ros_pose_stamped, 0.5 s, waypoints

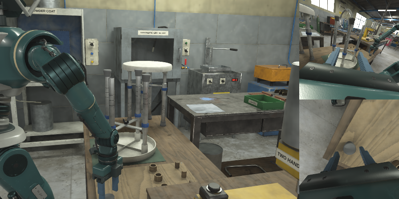R 109 -481 53, 0 -1 -100, 99 12 0, 62. L 458 143 293, 12 -99 0, -99 -12 0, 56. Base. Camera -476 -1082 607, 78 58 -25, 60 -80 2
right_pose: {position: {x: 0.1087, y: -0.4808, z: 0.0532}, orientation: {x: 0.663, y: 0.749, z: -0.003, w: 0.004}}
right_gripper: {position: 0.0624}
left_pose: {position: {x: 0.4579, y: 0.1431, z: 0.2934}, orientation: {x: 0.528, y: -0.470, z: 0.530, w: 0.468}}
left_gripper: {position: 0.0556}
base: {forward: 0.0000, left: 0.0000, turn_left: 0.000}

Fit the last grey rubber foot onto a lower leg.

right_pose: {position: {x: 0.1098, y: -0.4780, z: 0.0214}, orientation: {x: 0.663, y: 0.748, z: 0.000, w: 0.000}}
left_pose: {position: {x: 0.4584, y: 0.1431, z: 0.2922}, orientation: {x: 0.528, y: -0.470, z: 0.530, w: 0.468}}
